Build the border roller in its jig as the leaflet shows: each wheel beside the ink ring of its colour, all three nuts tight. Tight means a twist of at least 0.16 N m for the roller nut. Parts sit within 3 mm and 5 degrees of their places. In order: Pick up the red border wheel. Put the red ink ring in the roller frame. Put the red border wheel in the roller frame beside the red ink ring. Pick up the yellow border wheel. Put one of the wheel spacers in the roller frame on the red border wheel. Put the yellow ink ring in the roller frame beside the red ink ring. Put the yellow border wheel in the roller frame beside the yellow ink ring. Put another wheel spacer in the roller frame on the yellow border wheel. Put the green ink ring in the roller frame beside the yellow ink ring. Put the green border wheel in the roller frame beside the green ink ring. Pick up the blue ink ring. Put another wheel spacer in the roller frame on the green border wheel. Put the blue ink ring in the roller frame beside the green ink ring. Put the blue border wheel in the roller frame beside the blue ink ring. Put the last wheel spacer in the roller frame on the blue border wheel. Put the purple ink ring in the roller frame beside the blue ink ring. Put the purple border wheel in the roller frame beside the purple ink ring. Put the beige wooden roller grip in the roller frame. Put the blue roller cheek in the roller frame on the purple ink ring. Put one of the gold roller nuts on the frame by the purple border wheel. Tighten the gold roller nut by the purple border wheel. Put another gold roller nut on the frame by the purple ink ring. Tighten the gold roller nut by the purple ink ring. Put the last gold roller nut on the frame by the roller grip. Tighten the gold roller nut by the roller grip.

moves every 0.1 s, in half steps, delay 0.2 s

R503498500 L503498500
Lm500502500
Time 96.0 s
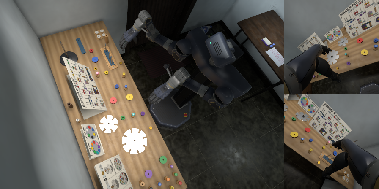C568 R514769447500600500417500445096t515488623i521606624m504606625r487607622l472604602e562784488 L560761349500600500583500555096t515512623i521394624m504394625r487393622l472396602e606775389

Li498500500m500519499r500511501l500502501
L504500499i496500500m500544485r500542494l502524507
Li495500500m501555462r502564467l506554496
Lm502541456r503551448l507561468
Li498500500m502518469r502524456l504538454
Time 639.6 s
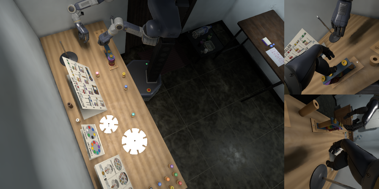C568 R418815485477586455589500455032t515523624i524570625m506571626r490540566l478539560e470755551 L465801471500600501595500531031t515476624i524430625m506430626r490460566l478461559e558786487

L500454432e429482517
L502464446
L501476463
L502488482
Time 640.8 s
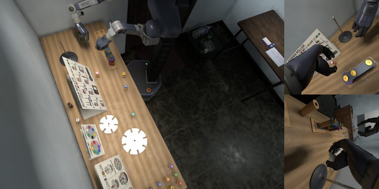C568 R418815485477586455589500455032t515523624i524570625m506571626r490540566l478539560e470754551 L464787450500600500595500531031t515476624i524430625m506430626r490460566l478461559e539781493

hold
hold
hold
hold
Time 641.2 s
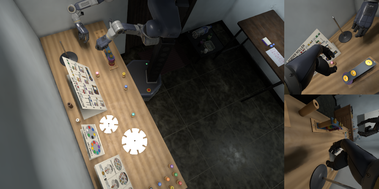C568 R418815485477586455589500455032t515523624i524570625m506571626r490540566l478539560e470754551 L464787450500600500595500531031t515476624i524430625m506430626r490460566l478461559e539781493

done
